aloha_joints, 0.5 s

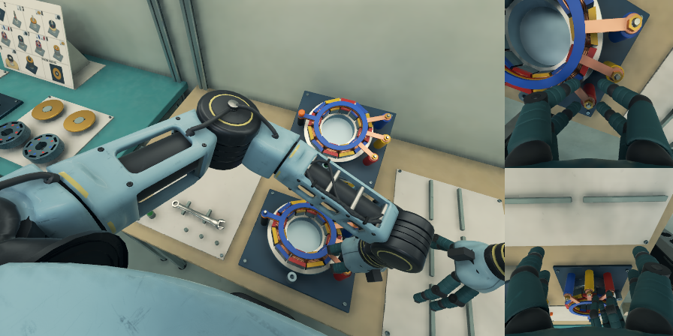R joints 80 85 -106 123 -93 60 36, 351 -291 987, 0 26 -97, -100 1 0, 112, tips 19 -66 132, 19 66 131, -19 66 131, -19 -66 131. L joints 77 -11 -106 88 74 -79 -143, 311 -130 969, 8 4 -100, 40 -91 -1, 22, tips 19 19 131, 19 -19 131, -19 -19 131, -19 19 131. Torso joints 845. Base. Camera 119 23 1532, 51 21 -83, 38 -93 0
[1.352, -0.194, -1.853, 1.530, 1.289, -1.382, -2.501, 0.19, 0.019, 0.019, 0.131, 0.019, -0.019, 0.131, -0.019, -0.019, 0.131, -0.019, 0.019, 0.131, 1.404, 1.492, -1.854, 2.148, -1.617, 1.045, 0.622, 1.00, 0.019, -0.066, 0.132, 0.019, 0.066, 0.131, -0.019, 0.066, 0.131, -0.019, -0.066, 0.131, 0.845, 0.000, 0.000, 0.000]

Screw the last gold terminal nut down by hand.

[1.306, -0.178, -1.805, 1.537, 1.291, -1.464, -1.792, 0.19, 0.019, 0.018, 0.132, 0.019, -0.019, 0.131, -0.019, -0.019, 0.131, -0.019, 0.018, 0.131, 1.407, 1.494, -1.852, 2.151, -1.614, 1.049, 0.621, 1.00, 0.019, -0.066, 0.132, 0.019, 0.066, 0.132, -0.019, 0.066, 0.132, -0.019, -0.067, 0.131, 0.843, 0.000, 0.000, 0.000]
